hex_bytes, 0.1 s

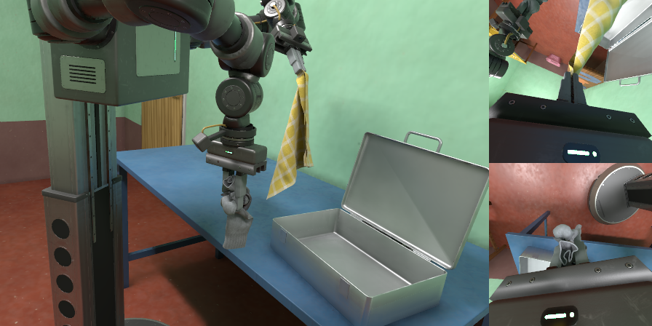R -1 288 682, 1 100 0, -83 0 55, 14. L 143 35 969, 25 65 -72, 83 24 50, 2. Base. Camera 541, 2 29 96, 100 -8 0

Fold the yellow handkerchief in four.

800800800800800800E56800800800800800800F428008008D7
